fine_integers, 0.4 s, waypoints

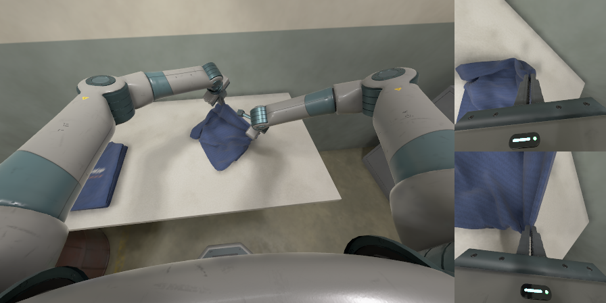R 698 -208 900, 49 -16 -86, 61 -64 47, 5. L 836 -39 987, 49 -15 -86, 61 -64 46, 5. Base. Head -5 55. Camera 130 -8 1560, 57 -5 -82, -9 -100 0
69829,-20839,90030,24982,10937,5710,486,83570,-3912,98714,25048,10890,5754,526,0,0,0,-886,9600

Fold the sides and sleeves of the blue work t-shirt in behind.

71219,-22487,86438,23962,10821,4707,0,85557,-4746,91104,23973,10864,4810,0,13,16,-2,-908,9590
